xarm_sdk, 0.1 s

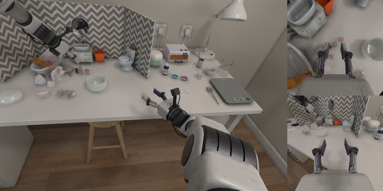R 694 160 872, 26 97 -4, 97 -26 0, 56. L 660 631 866, 59 -4 -81, -7 -100 0, 34. Camera 230 -96 1326, 64 40 -66, 60 -80 10
right.set_servo_cartesian([693.8, 160.1, 872.0, -175.6, -87.9, 70.5])
right.set_gripper_position(497)
left.set_servo_cartesian([659.9, 630.7, 866.5, 179.8, -36.0, -4.0])
left.set_gripper_position(304)

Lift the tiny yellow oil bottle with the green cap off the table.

right.set_servo_cartesian([693.8, 160.2, 871.9, -175.6, -87.8, 70.6])
left.set_servo_cartesian([661.4, 630.9, 858.8, 179.8, -36.0, -4.0])
